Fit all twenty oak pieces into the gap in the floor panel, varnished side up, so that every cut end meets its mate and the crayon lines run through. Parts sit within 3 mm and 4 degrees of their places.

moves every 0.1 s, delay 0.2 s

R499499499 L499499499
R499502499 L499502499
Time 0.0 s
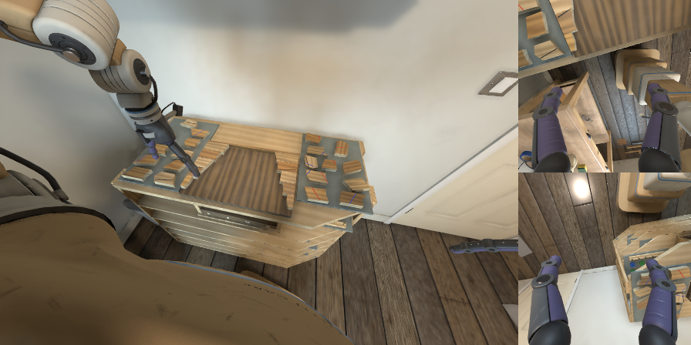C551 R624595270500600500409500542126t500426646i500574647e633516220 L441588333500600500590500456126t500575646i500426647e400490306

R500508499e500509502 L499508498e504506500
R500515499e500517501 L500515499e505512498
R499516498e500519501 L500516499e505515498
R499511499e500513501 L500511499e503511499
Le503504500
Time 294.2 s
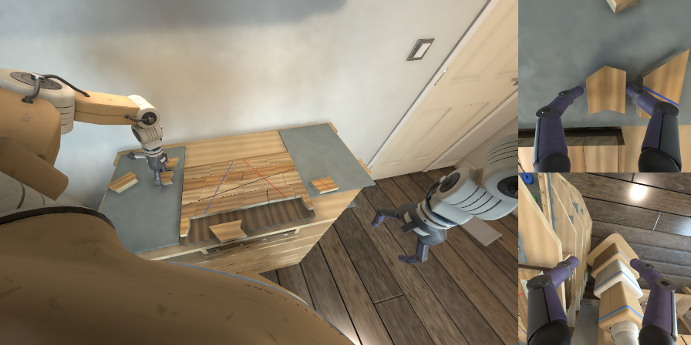C551 R588618291499600500534500406079t500452646i500547647e619525252 L399643360479598495478500598063t500540646i500460647e398540325

L500498498t500490498i500518496
Lt500483496i500527493
Lt500482495
Lt500480495i500527493
hold
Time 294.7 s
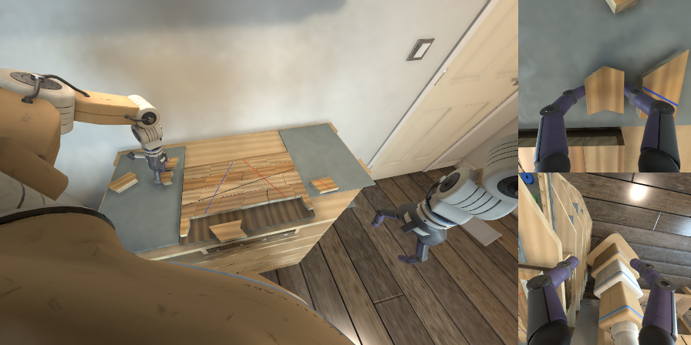C551 R588618291499600500534500406079t500452646i500547647e619525252 L399643360479598495478500598051t500534646i500467646e398540325

L501494499
L501489499i500527492
L505484497
L511481493
L521481486
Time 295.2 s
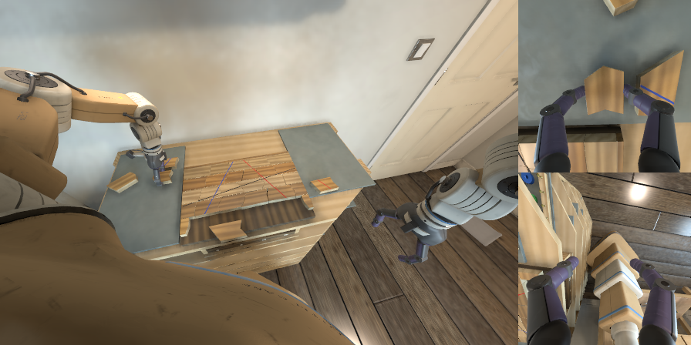C551 R588618291499600500534500406079t500452646i500547647e619525252 L399640360479598495478500598051t500534646i500466646e398539324

L532483480
L543488476
L551493472
L553495470
L554495469e529497516
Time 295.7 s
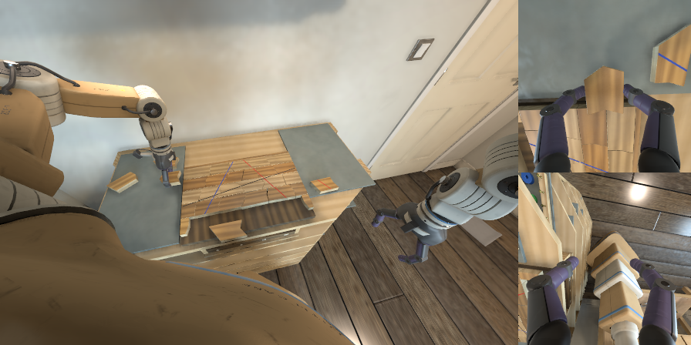C551 R588618291500600500534500406079t500452646i500547647e619525252 L415633352479598496478499598051t500534646i500466646e397535324

L555496468e537495519
L555496470e544492519
L554495470e548492517
L553495471e550496513
L554495470e556494509
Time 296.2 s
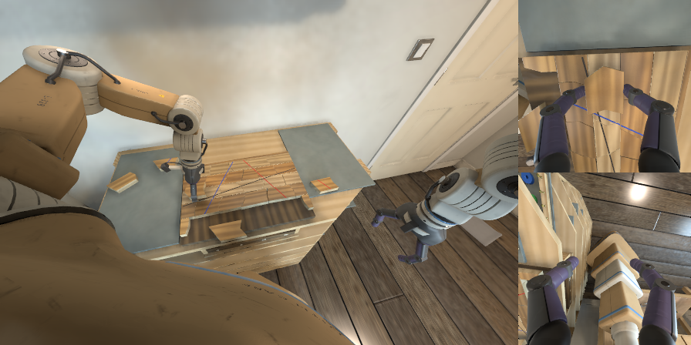C551 R588618291500600500534500406079t500452646i500547647e618525252 L444631336479598496478499598051t500534646i500466646e413534333

L555494470e559493505
L556493469e562492499
L553495470e557494495
L550496471e554497490
L545497473
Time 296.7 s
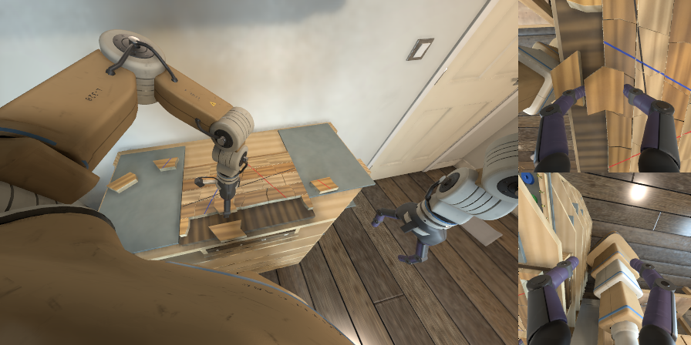C551 R588618291499600500534500406079t500452646i500547647e618525252 L474629321479598496478499598051t500534646i500466646e444530336

L536498478
L527500483
L514502490
L505503495
L500502498
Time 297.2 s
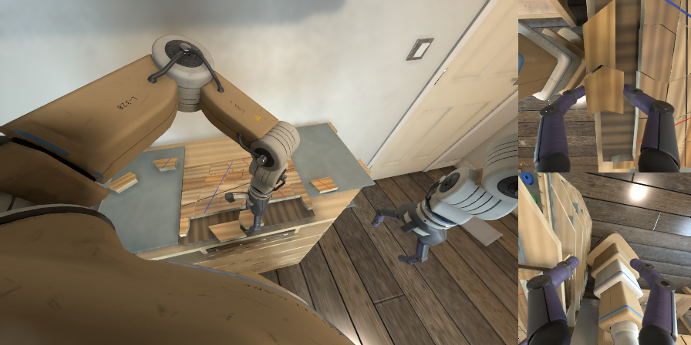C551 R588618291499600500534500406079t500452646i500547647e618525252 L494628309479598495478500598051t500534646i500466646e467530331

L498501499
L498500499
hold
hold
hold
hold
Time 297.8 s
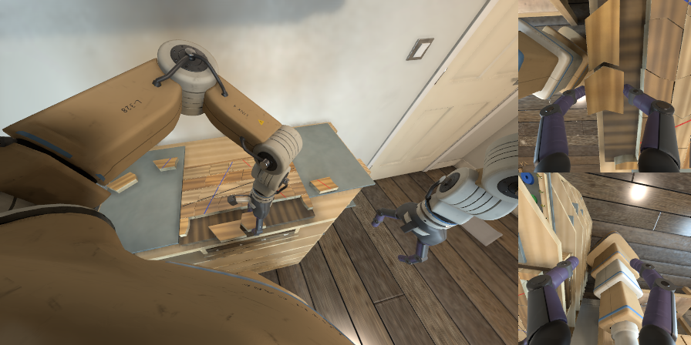C551 R588618291499600500534500406079t500452646i500547647e618525252 L495630309479598495478500598051t500534646i500466646e469532330

L498499500
hold
L498499500
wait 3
L499503498
L499507498
L498511498
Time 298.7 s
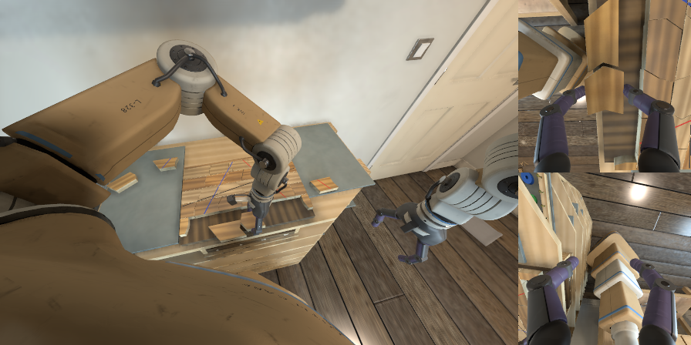C551 R588618291499600500534500406079t500452646i500547647e618525252 L494630309479598495478500598051t500534646i500466646e468532330

L498514498
L498515498
L499513499
L498510499
L498507499
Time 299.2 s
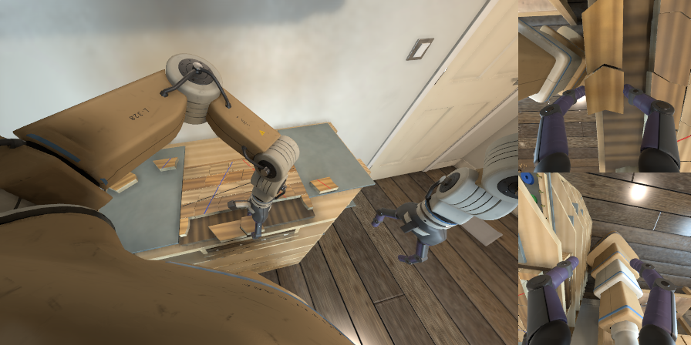C551 R588618291499600500534500406079t500452646i500547647e618525252 L494637308479598495478500598051t500534646i500466646e469537330

L497504499
L496502499
hold
L497500499
L497500499
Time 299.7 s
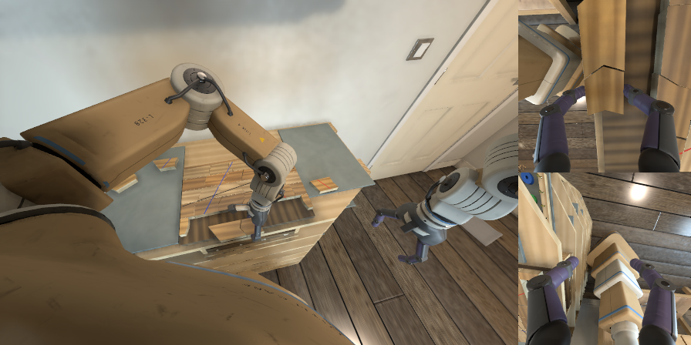C551 R588618291499600500534500406079t500452646i500547647e618525252 L493641308479598495478500598051t500534646i500466646e469540330

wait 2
Lt500486497i500521495
Lt500495499i500507499
Lt500501500i500499500
Lt500503500i500497500
Lt500505500i500496500
Lt500508500i500493500
L499499500t500506500
Li500496500
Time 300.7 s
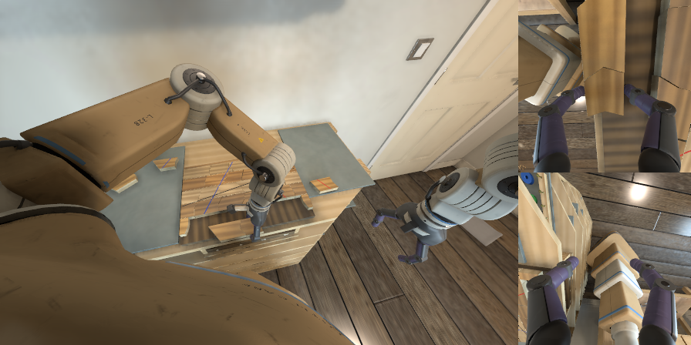C551 R588618291499600500534500406079t500452646i500547647e618525252 L493641308479598495478500598057t500537646i500463646e469540330

L499498499i500499500
L499495499
L499491499
L495486501
L488483504500499500500
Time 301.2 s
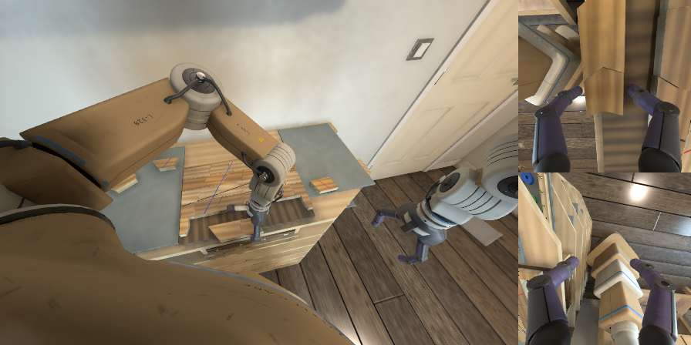C551 R588618291499600500534500406079t500452646i500547647e618525252 L493640308479598495478500598068t500543646i500458646e469540330

L477483510500497500500
L466485515500495500500
L456490522500494500500e454489512
L449495527500493500500e448490509
L448498527500493500500
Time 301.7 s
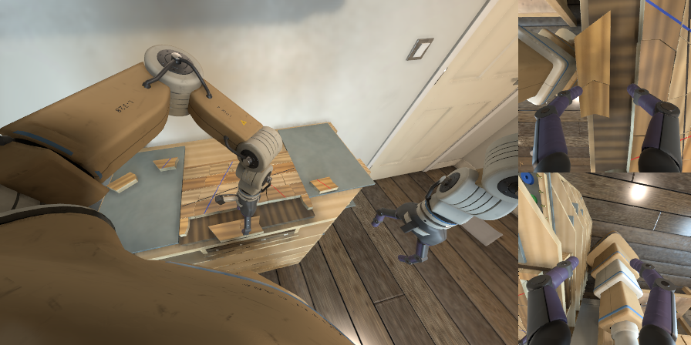C551 R588618291499600500534500406079t500452646i500547647e618525252 L484633313480598495474500597068t500543646i500458646e458534334

L448498526500493501500
L449497525500493501500
L448497525500493500500
L446498524500493500500
L446498524500493501500e458496487
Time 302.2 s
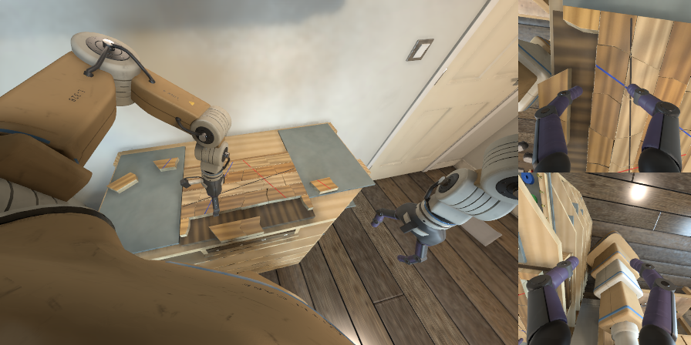C551 R588618291499600500534500406079t500452646i500547647e618525252 L457632327481598492462500592068t500543646i500458646e428530336

L446497525501493501500e459502484
L447495525501494501500
L447495524501494501500
L448496522501494501500
L449496519501494501500
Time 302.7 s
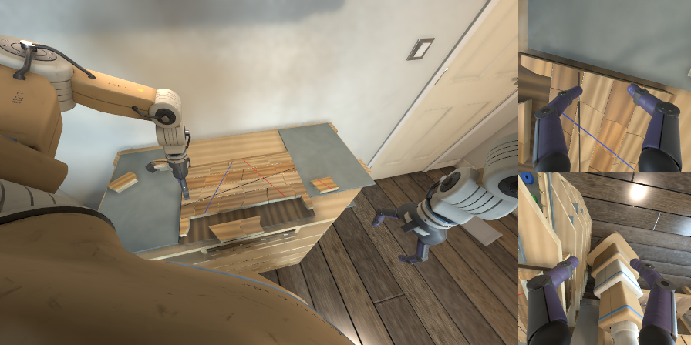C551 R588617291499600500534500406079t500452646i500547647e618525252 L428630341482598489450501587068t500543646i500458646e403530328

L446496516501493501500
L444496510501493501500
L444496506501493501500
L442496505501492501500
L440497504501491501500
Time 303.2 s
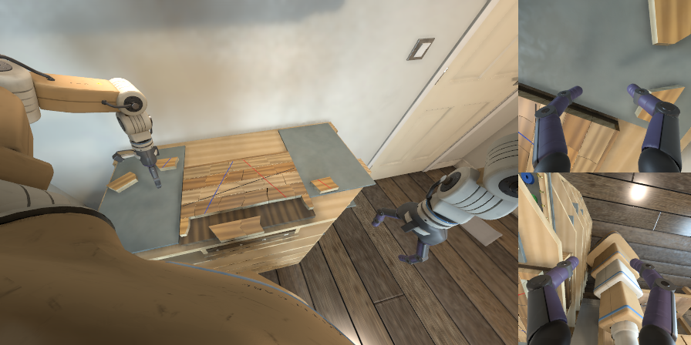C551 R588617291499600500534500406079t500452646i500547647e619525252 L398629351484598487439501580068t500543646i500458646e391532319

L442498503500492501500
L448498504500493502500e512514511
L460499504501494502500
L473501502501496501500
L485501502501498501500
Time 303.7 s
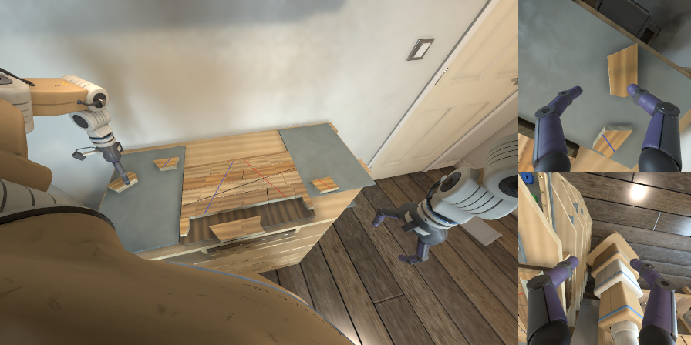C551 R588617291499600500534500406079t500452646i500547647e619525252 L367629353486598484428501569068t500543646i500458646e389536318

L494501501
L499501499
L500501498
hold
hold
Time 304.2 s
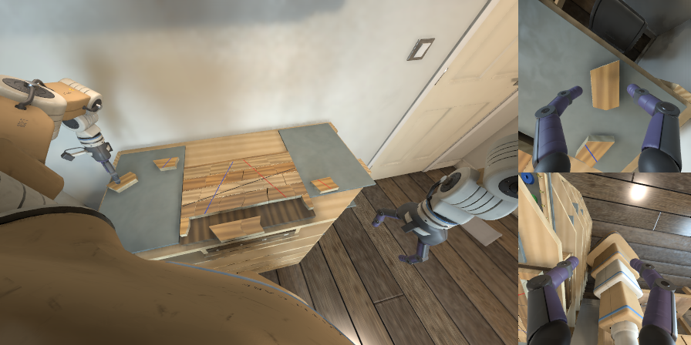C551 R588617291499600500534500406079t500452646i500547647e619525252 L359630354486598484425500566068t500543646i500458646e394541322

hold
hold
L502498497
L503497497
L503496496
L503497497
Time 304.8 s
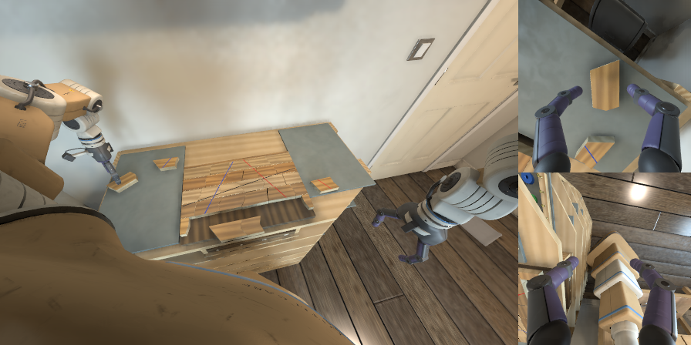C551 R588617291499600500534500406079t500452646i500547647e619525252 L359631354486598484425500567068t500543646i500458646e394541321

hold
hold
L501498497
L501500498
L502504499
L502509500
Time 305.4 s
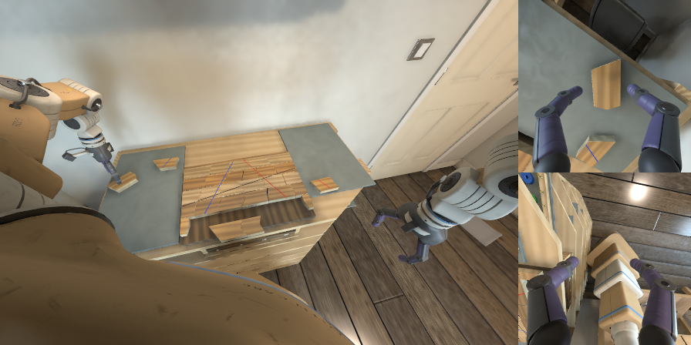C551 R588617291499600500534500406079t500452646i500547647e619525252 L360630354486598484425500567068t500543646i500458646e393540321

L502514502e516520508
L502517502e518524508
L502516500e514521505
L501513498501500501500e509517502
L501509498e506512501
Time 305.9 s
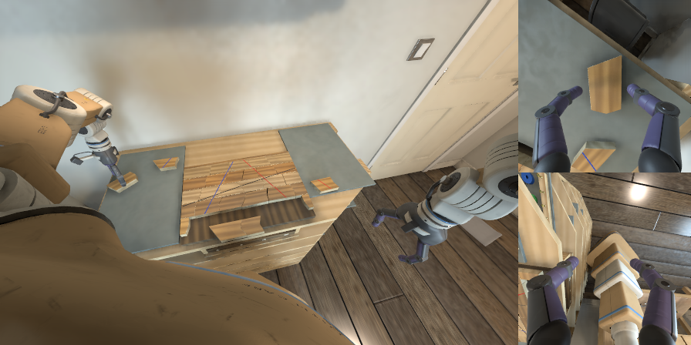C551 R588618291499600500534500406079t500452646i500547647e619525252 L360637355486598484425500566068t500543646i500458646e398548324

L501505498e505508501
L501500498500500500500e503503501
L501498497e502501501
hold
hold
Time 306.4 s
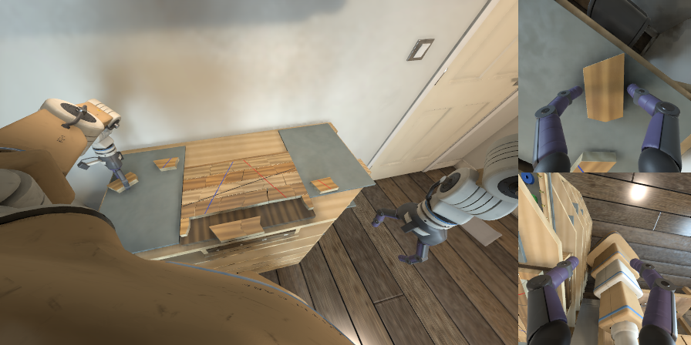C551 R588618291499600500534500406079t500452646i500547647e619525252 L360643356486598484425500566068t500543646i500458646e401553324

Lt500489500i500511500
Lt500488500i500512500
Lt500488500i500512500
Lt500498499i500505499
Lt500491498i500515497
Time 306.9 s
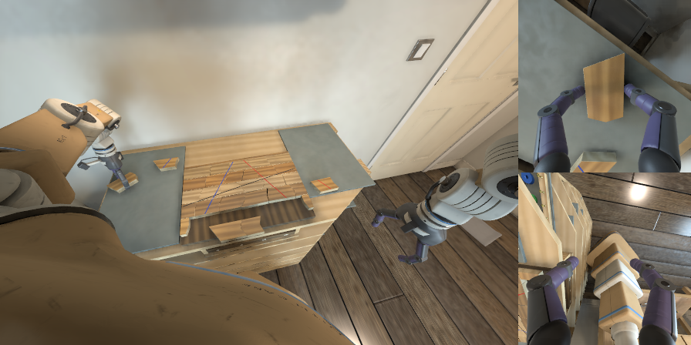C551 R588618291499600500534500406079t500452646i500547647e619525252 L360643356486598484425500566054t500535646i500464647e401553324

Lt500484496i500525493
Lt500483496i500525493
Lt500480495i500527492
L501496497
L501492498
L503487498500501500500
L508482498500505500500
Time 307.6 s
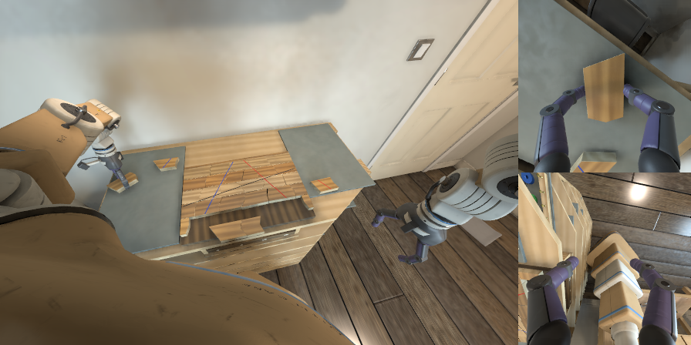C551 R588618291499600500534500406079t500452646i500547647e619525252 L360643355485598484425500566051t500534646i500466646e401553324

L517480497500512500500
L528481497500521500500
L538484499500529500500
L548490501500536500500
L553495504499541500500
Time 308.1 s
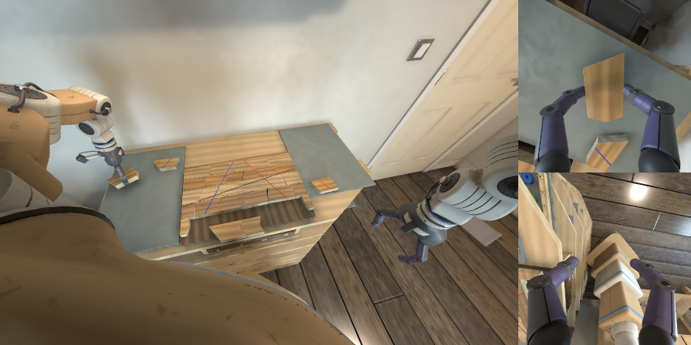C551 R588618291499600500534500406079t500452646i500547647e619525252 L366635356483598487438499579051t500534646i500466646e391541319

L553496507499542499500
L554496507499541499500
L556497505500540499500
L559497501500539499500e515496514
L559496496499537500500e518495515
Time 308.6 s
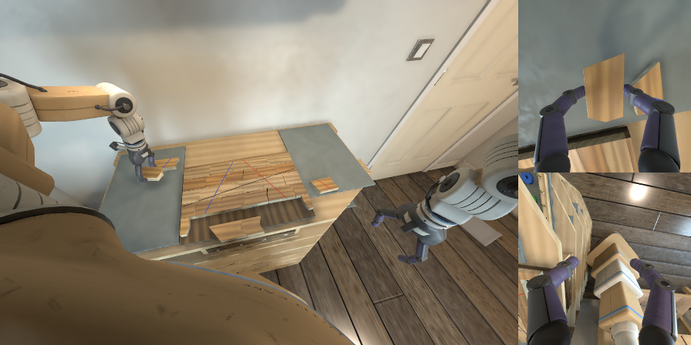C551 R588618291499600500534500406079t500452646i500547647e619525252 L393632360478598502507500600051t500534646i500466646e388538317

L560496491499536500500e520496516
L557496487500533499500e519497514
L557497484500533499500
L556497481499532499500
L555498479499531499500
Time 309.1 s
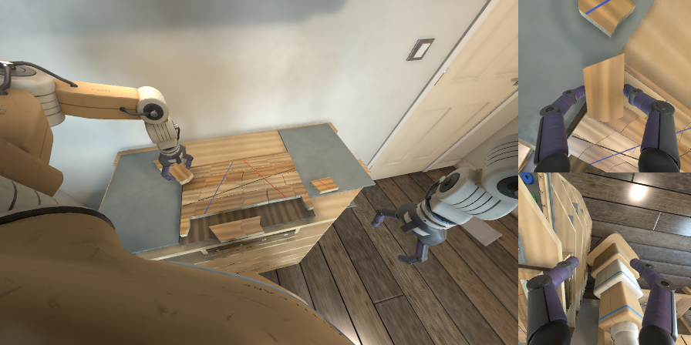C551 R588618291499600500534500406079t500452646i500547647e618525252 L424631358484597516570500571051t500534646i500466646e397535324

L554498479499531500500
L556498479499532500500
L558497480500532499500e540498514
L558497478500532499500e543497513
L558496476500534500500
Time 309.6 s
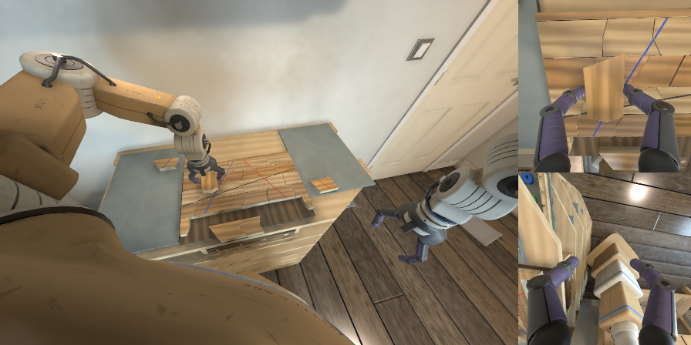C551 R588618291500600500534500406079t500452646i500547647e618525252 L452631350494598521597501524051t500534646i500466646e413535333

L555495474499535500500
L549495471499535499500
L547496467500537499500
L544497466500537500500
L543496464499538500500
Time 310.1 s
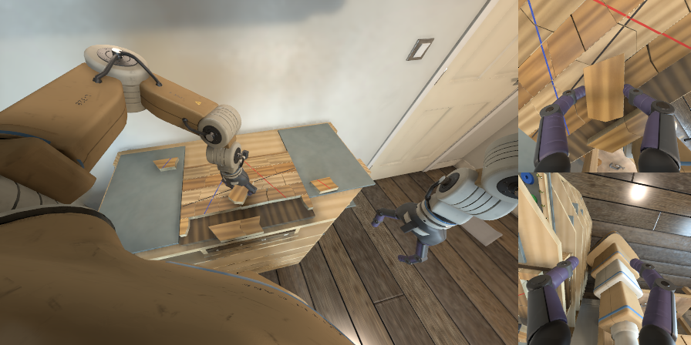C551 R588618291499600500534500406079t500452646i500547647e618525252 L486629336509598519589501455051t500534646i500466646e436535337

L540496464499538499500e533497496
L533497469500534499500
L525499476500527499500
L515501484499517500500
L507502491499509500500
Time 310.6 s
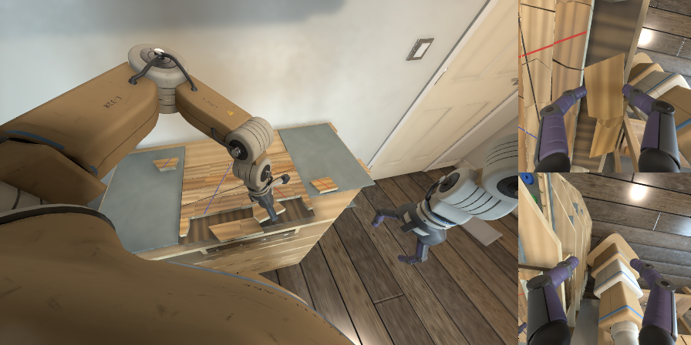C551 R588618291499600500534500406079t500452646i500547647e618525252 L509628318519598509539501408051t500534646i500466646e455534335

L502502496500504499500
L499501499
L498500500
hold
hold
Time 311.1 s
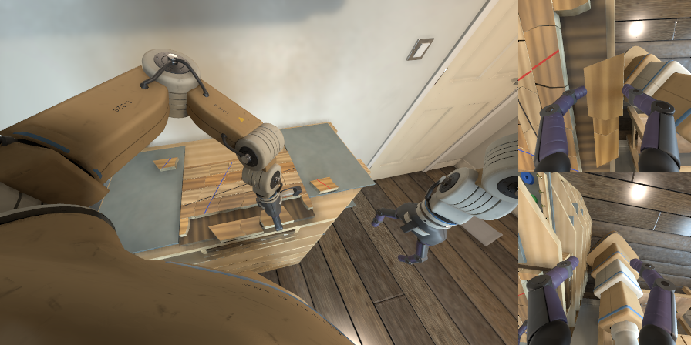C551 R588618291499600500534500406079t500452646i500547647e618525252 L513630314520598505522500402051t500534646i500466646e459535334

hold
hold
L498499500
L497500501
L497500500
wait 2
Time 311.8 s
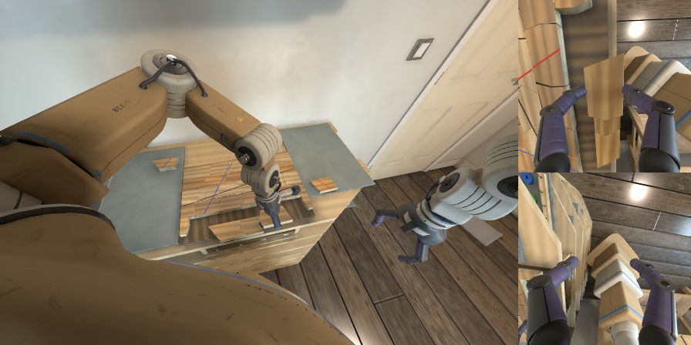C551 R588618291499600500534500406079t500452646i500547647e618525252 L513630315520598505522500403051t500534646i500466646e458536334

L500501499
L502505499
L503509499499500500500
L502512498
L501512498
L500511499
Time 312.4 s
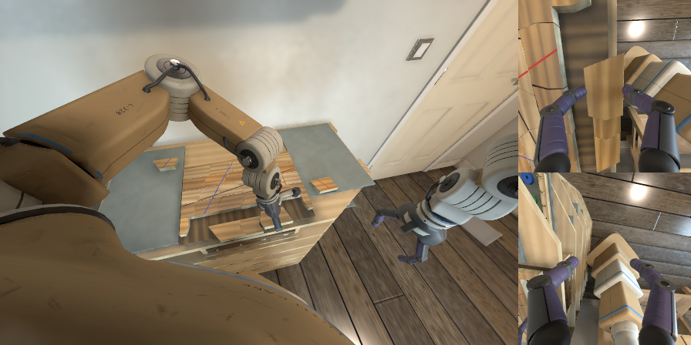C551 R588618291499600500534500406079t500452646i500547647e618525252 L514633314520598504522499402051t500534646i500466646e459538334

L499509500
L497507499
L496503499
L497501499
L497500499
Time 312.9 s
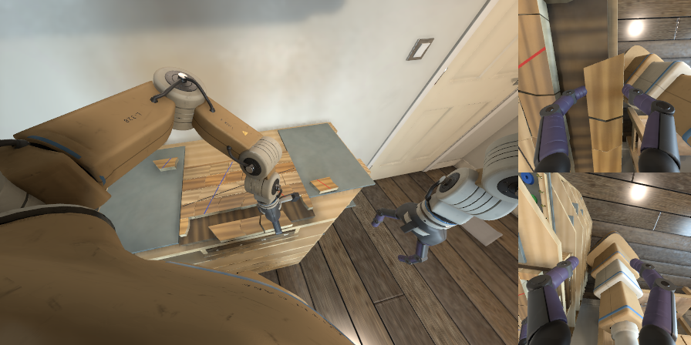C551 R588618291499600500534500406079t500452646i500547647e618525252 L514639314520598504522499402051t500534646i500466646e460543333

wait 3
Lt500490498i500514497
Lt500499500i500501500
Lt500502500i500498500
Lt500504500i500496500
Lt500507500i500493500
Lt500507500i500493500
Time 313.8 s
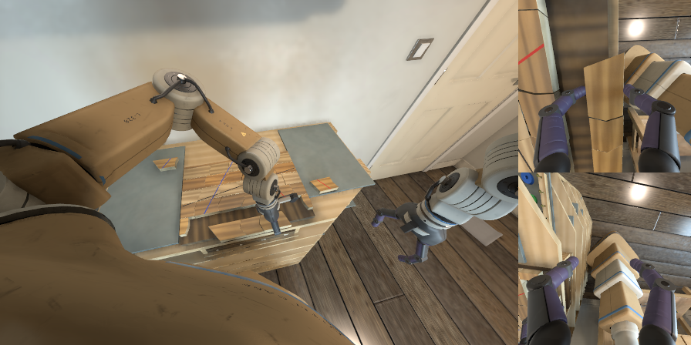C551 R588618291499600500534500406079t500452646i500547647e618525252 L513640314520598504522499402055t500536646i500464646e459543334

Lt500504500i500495500
Li500498500
L499496499
L499492500
L497488502500498500500
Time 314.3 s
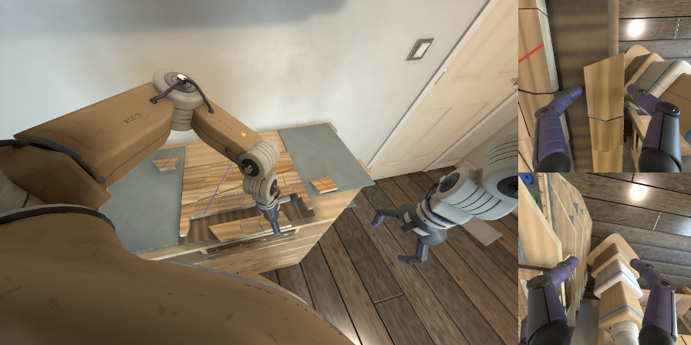C551 R588618291499600500534500406079t500452646i500547647e618525252 L513640314520598504522499403068t500543646i500458646e459543334

L493484505500495500500
L485483510500488501500
L477484516500481502500
L469488522499474502500
L462494528499468502500
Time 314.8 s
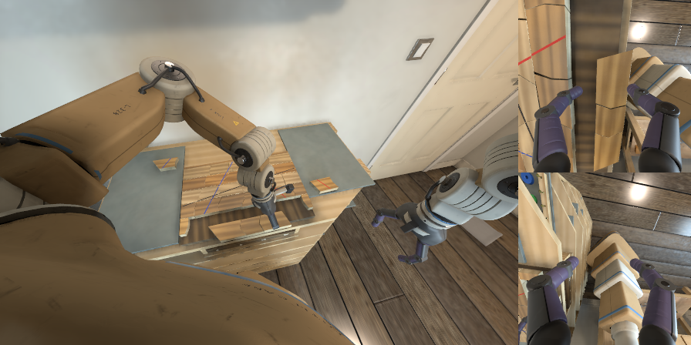C551 R588618291499600500534500406079t500452646i500547647e618525252 L508633318519598506535499406068t500543646i500458646e455539335

L456498530499464503500
L454499529498464503500
L452498526498464502500
L449496522499463502500e462495498
Re498500502 L448495520499464502500e462494495
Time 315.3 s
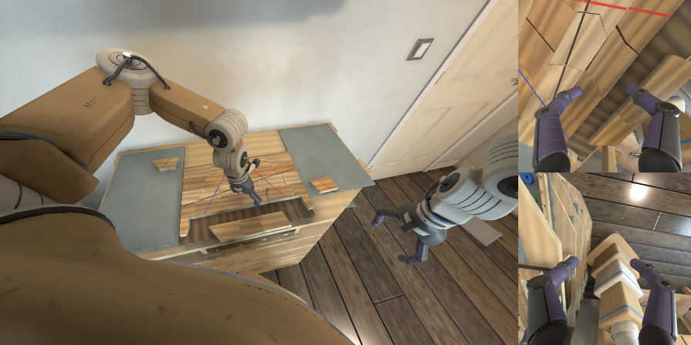C551 R588618291499600500534500406079t500452646i500547647e618525252 L486631333509599512583499445068t500543646i500458646e438536337

L448495521498464501500e460496492
L449496522498464501500
L450496524498464501500
L451497526498463500500
L453497528498463500500
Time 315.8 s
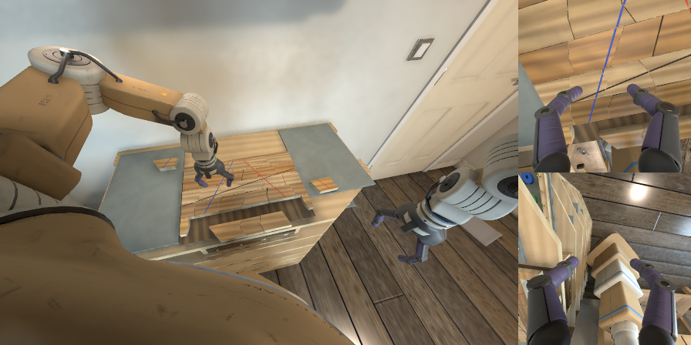C551 R588618291499600500534500406079t500452646i500547647e618525252 L458629345499599511599500510068t500543646i500458646e415534333

L455497528498464500500
L455497527498464500500
L455497526499465499500
L453497526500464499500
L452496526500464499500
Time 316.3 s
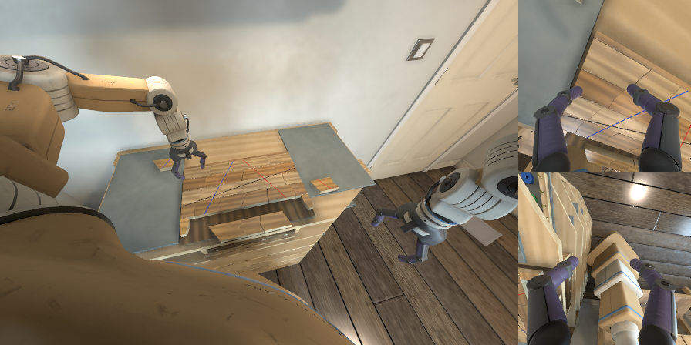C551 R588618291499600500534500406079t500452646i500547647e618525252 L435629358495600504574501567068t500543646i500458646e401535327

L452495527500464499500
L454495526500464499500
L457497524500466499500
L463499521501472500500
L471500515501478500500e534513516
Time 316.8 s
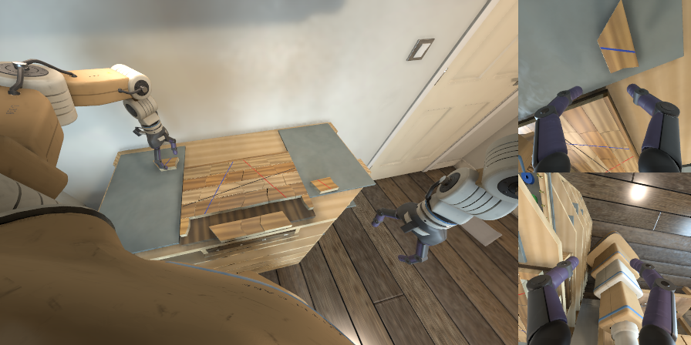C551 R588618291500600500534500406079t500452646i500547647e619525252 L406627374498600499508501600068t500543646i500458646e400537326

L481500510501485500500e533515513
L492500506502493501500e522513508
L498501501501498501500e513509504
L500501498
hold
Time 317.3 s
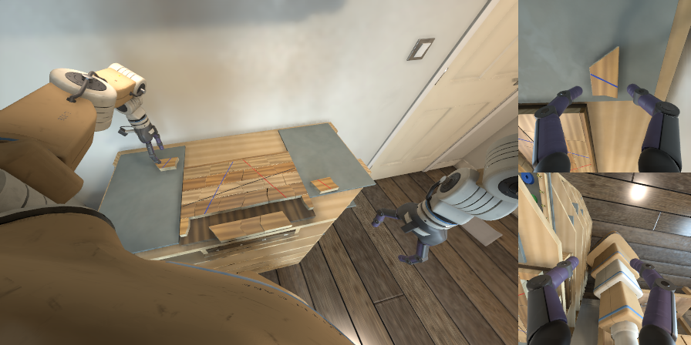C551 R588618291499600500534500406079t500452646i500547647e619525252 L395629381500600499478501598068t500543646i500458646e413543332

hold
hold
hold
hold
L501503496
L501509495
